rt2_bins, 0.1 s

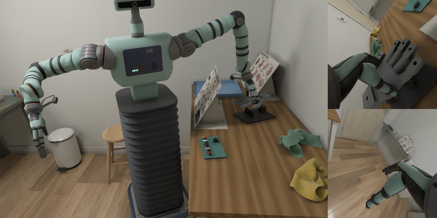R 284 -478 223, 0 0 -100, 100 0 0, 81, tips 13 -10 103, 18 89 104, 3 90 105. L 101 616 121, 2 16 -99, -99 11 0, 80, tips 13 8 104, 17 -86 105, 3 -84 106. Base. Camera 1165 -184 676, -88 21 -42, 27 96 -8

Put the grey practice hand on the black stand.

0 128 128 128 128 128 128 0 128 128 128 128 128 128 128 128 128 127 128 124 128 128 128 48 128 128 128 128 128 128 128 128 128 128 128 128
